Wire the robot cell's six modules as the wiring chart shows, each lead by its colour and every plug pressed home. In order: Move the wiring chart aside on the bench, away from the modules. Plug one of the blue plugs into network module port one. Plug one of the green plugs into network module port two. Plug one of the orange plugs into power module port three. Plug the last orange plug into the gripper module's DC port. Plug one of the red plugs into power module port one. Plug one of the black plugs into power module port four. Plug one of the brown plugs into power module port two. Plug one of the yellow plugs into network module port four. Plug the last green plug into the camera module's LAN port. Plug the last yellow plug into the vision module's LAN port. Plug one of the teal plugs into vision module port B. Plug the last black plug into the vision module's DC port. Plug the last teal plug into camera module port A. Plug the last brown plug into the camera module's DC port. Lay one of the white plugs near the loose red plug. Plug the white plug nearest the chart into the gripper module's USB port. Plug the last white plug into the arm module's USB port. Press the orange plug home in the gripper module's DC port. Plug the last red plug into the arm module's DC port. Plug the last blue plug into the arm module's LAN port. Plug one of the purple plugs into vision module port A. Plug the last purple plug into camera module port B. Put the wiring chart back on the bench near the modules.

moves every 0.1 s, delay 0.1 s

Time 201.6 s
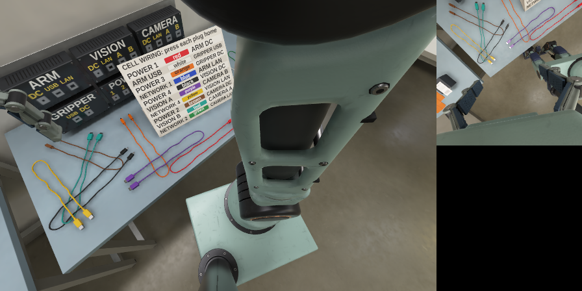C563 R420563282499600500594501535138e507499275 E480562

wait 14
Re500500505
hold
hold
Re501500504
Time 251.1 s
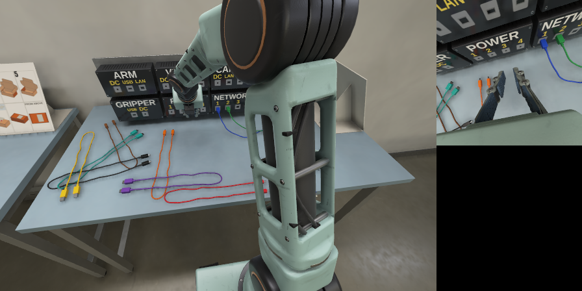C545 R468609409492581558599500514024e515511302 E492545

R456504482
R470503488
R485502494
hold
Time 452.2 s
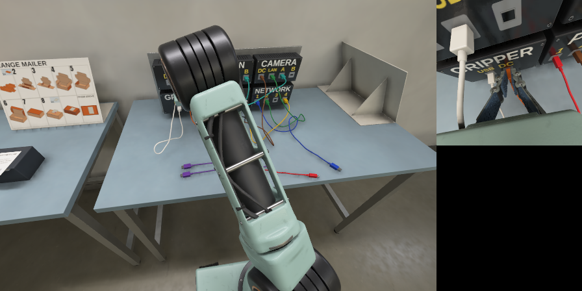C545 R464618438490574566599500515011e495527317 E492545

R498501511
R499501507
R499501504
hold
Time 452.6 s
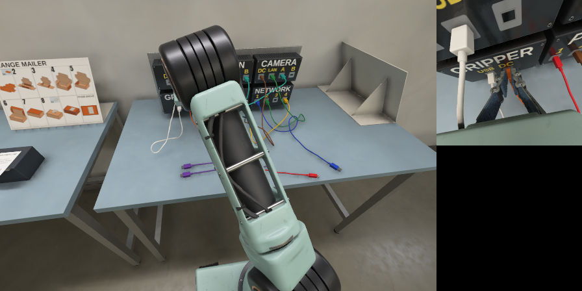C545 R464618438489574567599500515011e495527317 E492545

R499500504
hold
hold
hold
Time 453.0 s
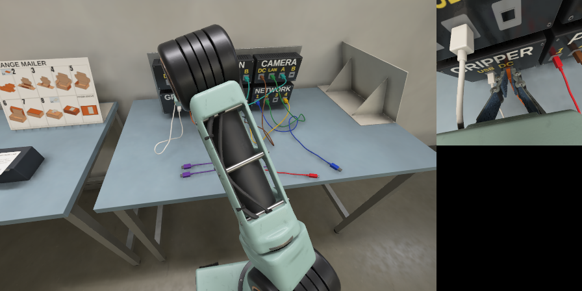C545 R464618437489573567599500515011e495527316 E492545

hold
hold
hold
hold
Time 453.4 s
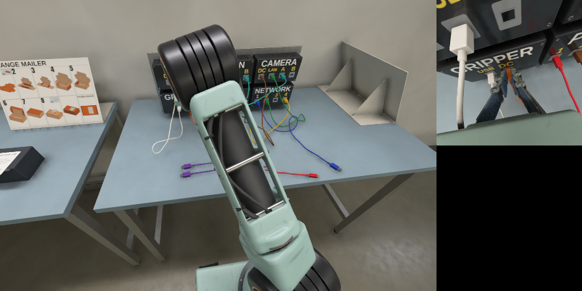C545 R464618437489573567599500515011e495527316 E492545

hold
R500500502501500500510
R500499500501500500512
R500493495
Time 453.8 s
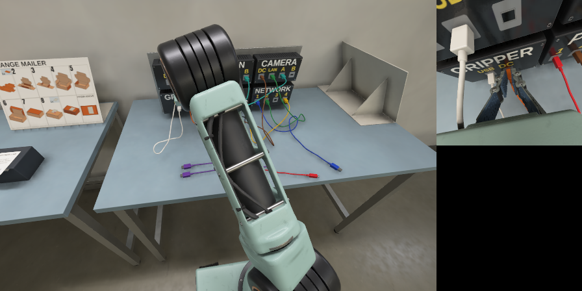C545 R465618437489573567599500515015e495527316 E492545

R502485490
R506478488
R513478486
R522482486
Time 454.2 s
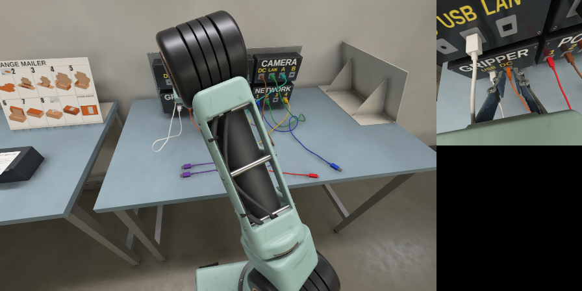C545 R467611433489573568599500515023e497523311 E492545

R530485486500501500500
R529479478498504500500
R525470466497507500500
R520464457497511499500
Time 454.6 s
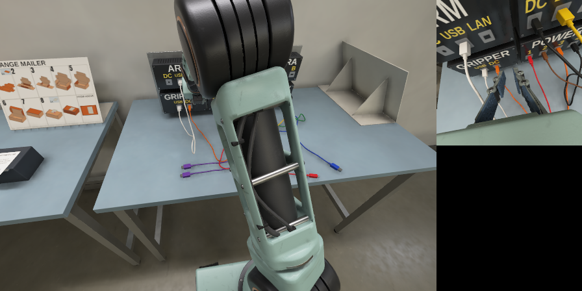C545 R479602424492574567599501511023e505514303 E492545

R520465453496515499500
R531477453496521499500
R545493458497526499500
R552505463498529499500
